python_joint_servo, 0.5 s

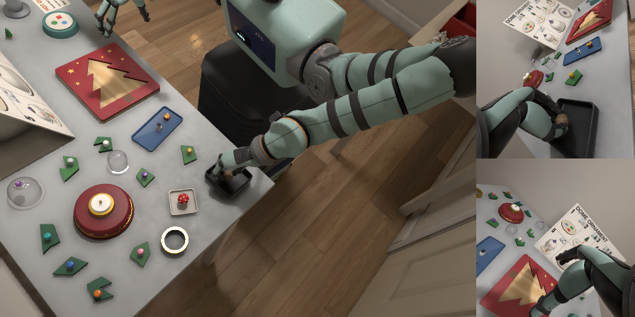R joints 132 72 -66 132 -129 117 -129, 459 -111 198, 0 0 -100, 100 0 0, 81, tips 13 -10 103, 18 89 104, 3 90 105. L joints 23 144 -13 144 81 -11 54, 432 247 39, -1 0 -100, -87 50 0, 15, tips 12 -24 104, 18 -52 105, 3 -52 105. Torso joints 76. Base. Camera 754 444 725, -45 -26 -85, -74 64 20
right.servo_j([2.301, 1.251, -1.157, 2.299, -2.253, 2.037, -2.253])
right.gripper.move(0.081)
right.move_thumb(0.013, -0.010, 0.103)
right.move_index(0.018, 0.089, 0.104)
right.move_middle(0.003, 0.090, 0.105)
left.servo_j([0.401, 2.511, -0.224, 2.518, 1.418, -0.197, 0.937])
left.gripper.move(0.015)
left.move_thumb(0.012, -0.024, 0.104)
left.move_index(0.018, -0.052, 0.105)
left.move_middle(0.003, -0.052, 0.105)
torso.move(0.076)
base.move(0.000, 0.000, 0.000)

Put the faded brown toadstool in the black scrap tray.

right.servo_j([2.304, 1.250, -1.157, 2.298, -2.252, 2.038, -2.254])
left.servo_j([0.398, 2.426, -0.204, 2.517, 1.400, -0.290, 0.970])
left.gripper.move(0.000)
left.move_thumb(0.015, -0.042, 0.098)
left.move_index(0.017, -0.040, 0.101)
left.move_middle(0.003, -0.046, 0.102)
